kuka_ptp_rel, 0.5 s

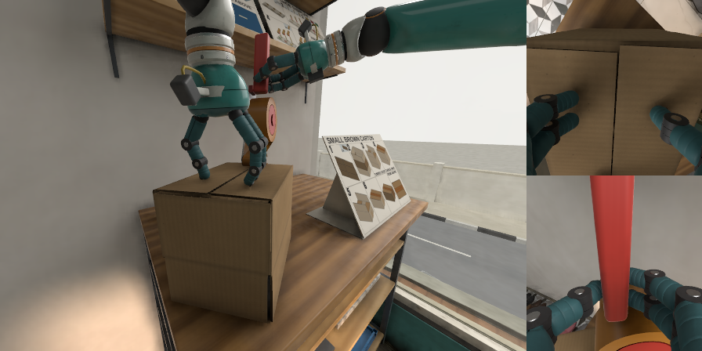R joints 86 62 -57 75 136 -39 51, 663 -116 397, 48 83 -28, 83 -53 -14, 15, tips 0 -16 145, 12 16 146, -12 16 146. L joints 140 26 -130 85 -35 48 115, 490 -22 217, 12 -8 -99, 46 89 -2, 66, tips 0 43 145, 12 -41 147, -12 -41 147. Torso joints 478. Base. Head -12 14. Camera 199 -20 282, 95 -20 -24, -21 -98 0

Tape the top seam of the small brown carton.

R: PTP_REL {A1 -0.35, A2 3.03, A3 -2.00, A4 7.70, A5 0.24, A6 5.00, A7 2.28}
R: GRIP(0.7)
L: PTP_REL {A1 -0.33, A2 -0.14, A3 0.01, A4 -0.23, A5 0.03, A6 0.02, A7 -0.10}
L: GRIP(67.1)
L: SET_thumb({thumb_x 0.0, thumb_y 1.1, thumb_z 0.4})
